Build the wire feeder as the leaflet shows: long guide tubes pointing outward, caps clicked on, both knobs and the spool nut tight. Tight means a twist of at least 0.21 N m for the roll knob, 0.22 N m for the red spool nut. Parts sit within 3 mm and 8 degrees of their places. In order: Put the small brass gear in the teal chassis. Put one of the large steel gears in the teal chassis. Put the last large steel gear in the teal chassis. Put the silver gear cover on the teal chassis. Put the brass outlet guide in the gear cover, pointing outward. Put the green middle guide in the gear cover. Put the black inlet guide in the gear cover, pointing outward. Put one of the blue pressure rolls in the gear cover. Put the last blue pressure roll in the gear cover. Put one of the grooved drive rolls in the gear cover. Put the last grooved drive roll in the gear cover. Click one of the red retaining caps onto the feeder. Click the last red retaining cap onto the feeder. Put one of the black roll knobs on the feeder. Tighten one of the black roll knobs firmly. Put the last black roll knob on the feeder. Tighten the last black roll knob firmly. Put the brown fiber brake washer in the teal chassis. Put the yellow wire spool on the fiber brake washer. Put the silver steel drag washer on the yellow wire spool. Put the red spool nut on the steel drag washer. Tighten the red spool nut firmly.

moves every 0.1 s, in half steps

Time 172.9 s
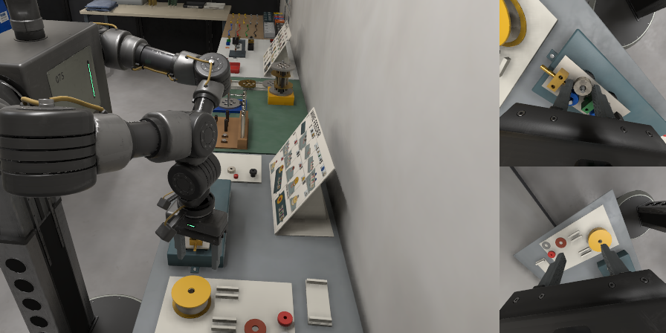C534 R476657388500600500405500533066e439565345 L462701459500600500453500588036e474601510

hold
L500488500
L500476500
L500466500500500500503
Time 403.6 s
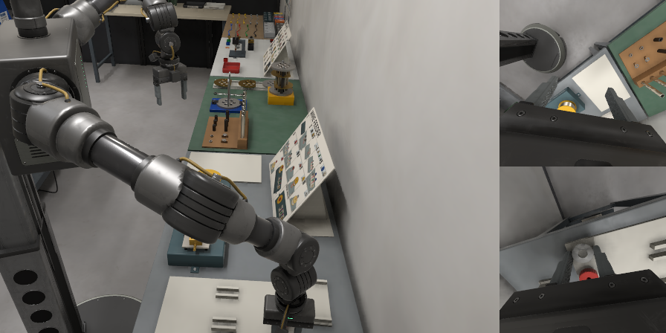C534 R525717384501600500400500509039e480606371 L431650576500600500579500562090e397553619

R500500500500500500496
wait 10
R500502500
hold
hold
R499494502
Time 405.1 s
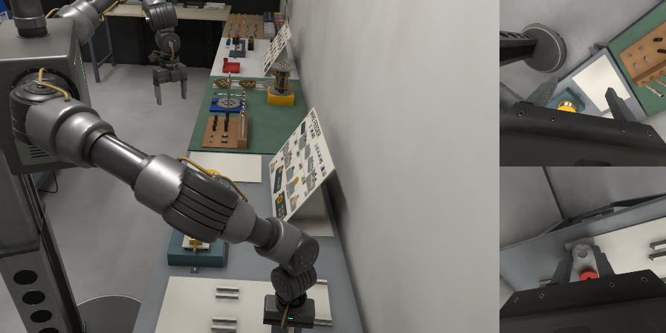C534 R525717384501600500400500509039e480606372 L431650576500600500579500562090e397553619

R499486502
R502476501
R503468499
R500458500
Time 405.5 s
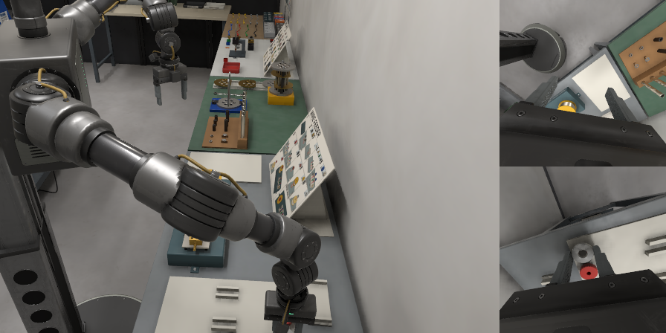C534 R526712384501600501400501509039e479603370 L432650576500600500579500562090e397553619

R497446501
R496428507
R491416516499500502500
R481422540
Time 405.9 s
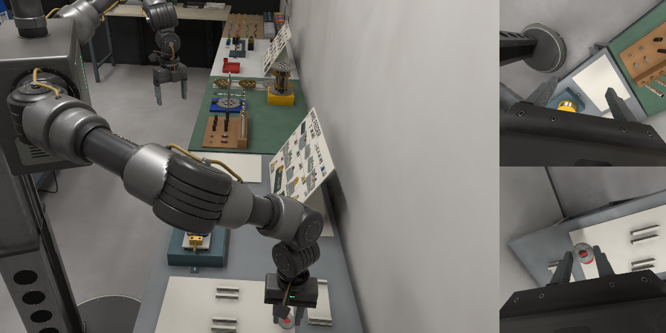C534 R525698386501600500400501509039e477594365 L432650576500600500579500562090e397553619

R470434564
R460452580
R456468587
R457474591
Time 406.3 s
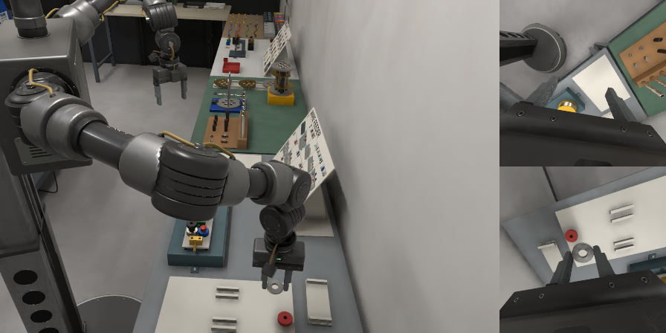C534 R517687401500600500400501509039e478588365 L431650576500600500579500562090e397553619

R457474591
R455474591
R456474593e526482546
R457474591
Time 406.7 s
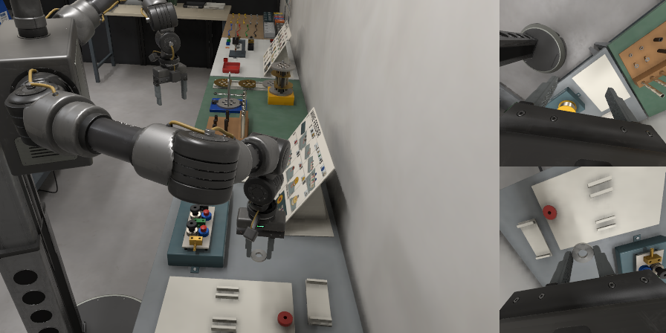C534 R508681421500600500400500509039e482586373 L432650576500600500579500562090e397553619

R455474591
R455480591
R457484589
R458488594
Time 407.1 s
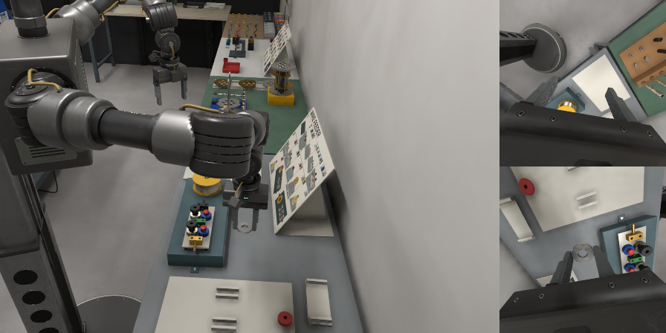C534 R499677440500600500400500509039e488584386 L431650576500600500579500562090e397553619

R460492596e525492589
R462496595
R463496598
R461498597e510488602
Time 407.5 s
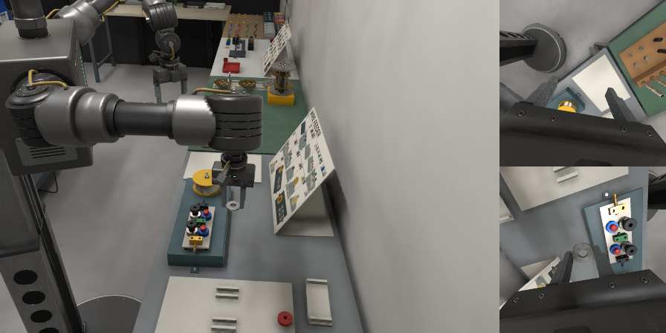C534 R491676461500600500400500509039e493583406 L431650576500600500579500562090e397553619

R461500597e504480608
R462498595
R462498595
R461500597
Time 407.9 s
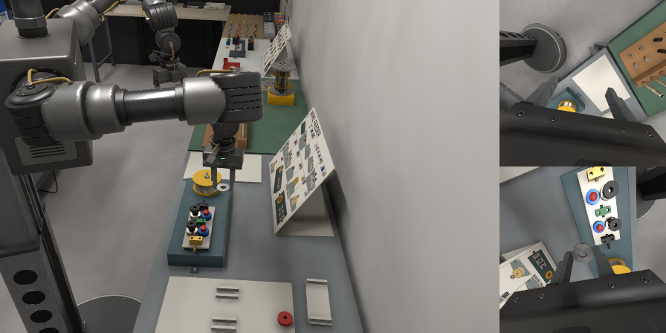C534 R483676482500600500400500509039e493581428 L431650576500600500579500562090e397553619

R462500595
R462498595
R460500594
R464500587e469500587
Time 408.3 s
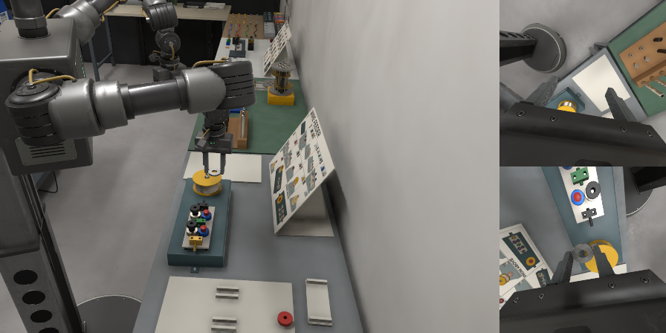C534 R475676502500600500400500509039e489583449 L432650576500600500579500562090e397553619

R470502576
R474506563
R480514552
R487524536
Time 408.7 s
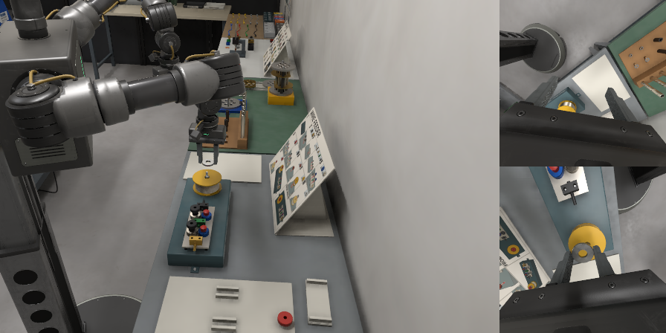C534 R469677517500600500400500509039e483584463 L431650576500600500579500562090e397553619

R491532522
R495532511
R497528501
R499522497
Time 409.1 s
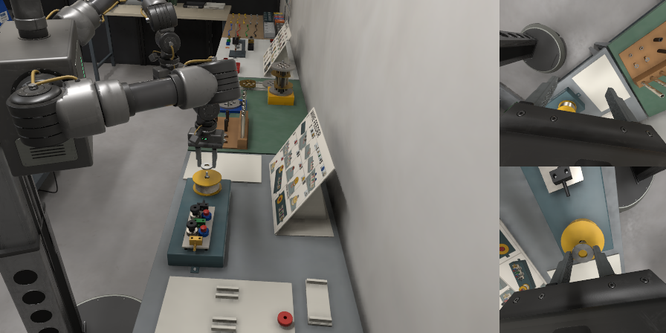C534 R468684520500600500400500509039e481589467 L431650576500600500579500562090e397553619

R500518500
R500514500
R500510500
R500506500
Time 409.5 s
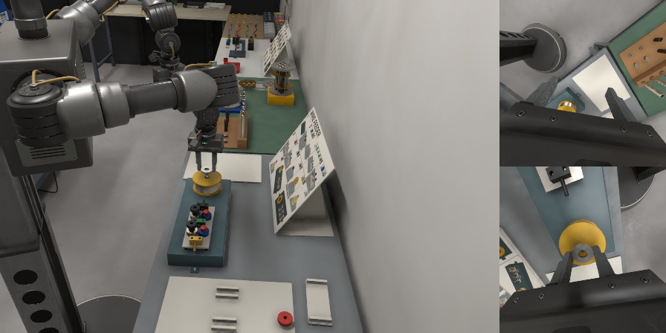C534 R468687520500600500400500509039e481591467 L431650576500600500579500562090e397553619

hold
hold
hold
hold
R500504500
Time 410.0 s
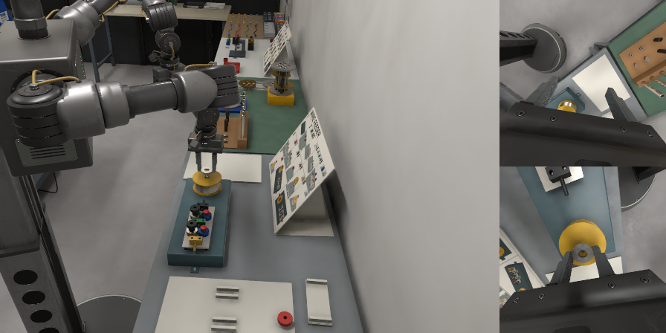C534 R468688520500600500400500509039e481592467 L431650576500600500579500562090e397554619

R500510500
R501514498
R501516498
R500516500
